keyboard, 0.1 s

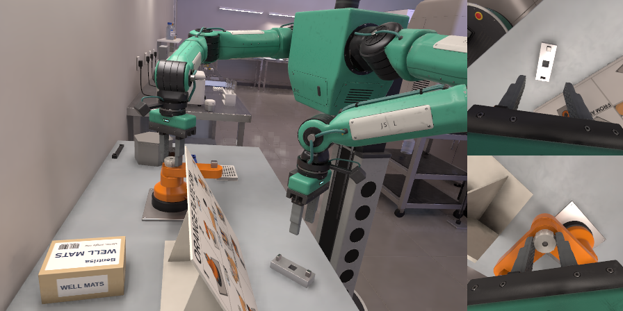R -131 307 794, 1 100 1, -88 0 47, 33. L 189 374 646, 0 100 0, -63 0 -78, 61. Base. Camera 515, 3 34 94, 100 -9 0

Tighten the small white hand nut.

R> e2 x33
